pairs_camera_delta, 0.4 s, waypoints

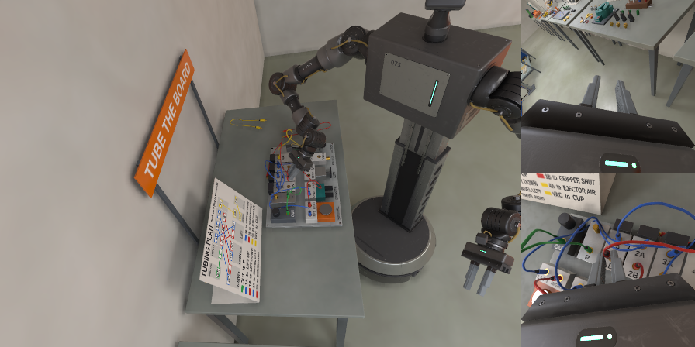R 132 13 1403, -44 76 47, -44 -64 63, 11. L 611 329 892, -40 91 -5, -36 -10 93, 28. Base. Camera 2083, -18 -61 -77

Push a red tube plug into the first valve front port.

R: position x=+2 y=+19 z=+20 rotation rx=+1.1 ry=+0.8 rz=+0.0 grip=-11 | L: position x=+0 y=+1 z=+0 | base forward=+0 left=+0 turn_left=+0.0
